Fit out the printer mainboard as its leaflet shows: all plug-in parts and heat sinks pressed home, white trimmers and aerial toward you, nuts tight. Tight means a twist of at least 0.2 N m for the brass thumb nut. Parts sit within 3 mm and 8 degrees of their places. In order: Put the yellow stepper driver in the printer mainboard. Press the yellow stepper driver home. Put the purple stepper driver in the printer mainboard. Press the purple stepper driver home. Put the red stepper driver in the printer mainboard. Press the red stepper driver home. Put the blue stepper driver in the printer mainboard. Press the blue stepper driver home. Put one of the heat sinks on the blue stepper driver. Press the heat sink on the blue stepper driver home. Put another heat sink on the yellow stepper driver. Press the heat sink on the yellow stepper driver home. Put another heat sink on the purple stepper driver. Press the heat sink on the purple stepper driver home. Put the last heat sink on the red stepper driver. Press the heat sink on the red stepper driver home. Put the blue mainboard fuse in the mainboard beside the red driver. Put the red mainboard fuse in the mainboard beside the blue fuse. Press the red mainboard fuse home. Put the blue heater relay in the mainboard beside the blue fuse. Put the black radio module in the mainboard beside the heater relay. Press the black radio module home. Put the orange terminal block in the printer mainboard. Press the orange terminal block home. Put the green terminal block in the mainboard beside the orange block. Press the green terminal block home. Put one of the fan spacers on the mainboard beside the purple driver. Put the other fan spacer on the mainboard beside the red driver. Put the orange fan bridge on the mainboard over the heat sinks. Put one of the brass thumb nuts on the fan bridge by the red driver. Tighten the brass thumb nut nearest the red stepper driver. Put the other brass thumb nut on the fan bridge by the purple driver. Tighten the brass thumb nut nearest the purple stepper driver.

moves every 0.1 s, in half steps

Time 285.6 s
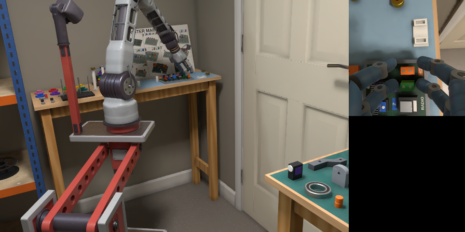C519 R513596731539588527542509410027t518479646i518522647m482521646r482479647e451484649

hold
hold
R496482498
R495466496t500501500i500498500m500499500r500502500
R496474498t500505500i500495500m500496500r500505500
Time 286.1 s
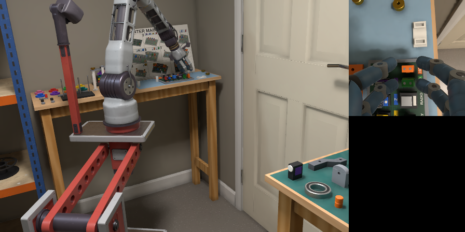C519 R513592731539588527542509410025t518480646i518520647m482520646r482480647e450483647

Ri500495500
R501502502t500505500i500494500m500496500r500505500
R500504500t500505500i500494500m500496500r500505500
R500504500t500505500i500494500m500496500r500505500
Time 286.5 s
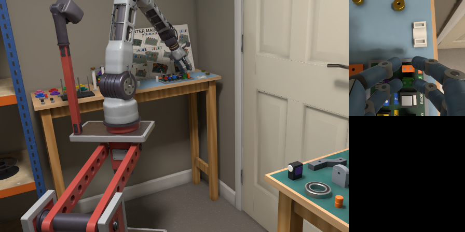C519 R512592731539588527542509410011t518486646i518513647m482515646r482486647e450483647

R500502500t500505500i500494500m500496500r500505500
R500502500t500505500i500494500m500496500r500505500
R500504500t500505500i500494500m500496500r500505500
Rt500505500i500495500m500496500r500505500
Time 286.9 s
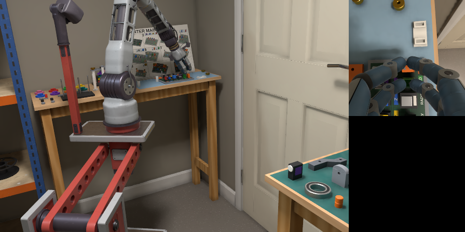C519 R513593731539588527542509410000t518492647i518507647m482511647r482491647e450483647

R500504500t500504500m500495500r500505500
R504514502t500503498i500493496m500494497r500506497
R507524503i500494496m500495497
R506526501t500502498i500494497r500504498
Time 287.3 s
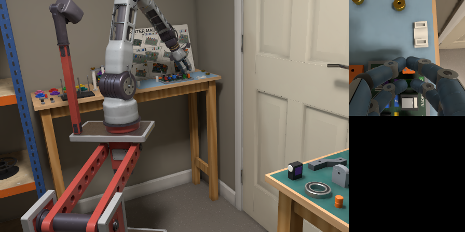C519 R513594731539588527542510410000t518493646i518506646m482513646r482493645e450483648

hold
R501512497
R497504495i500495498
R497502495t500500499i500499498m500496499r500501500
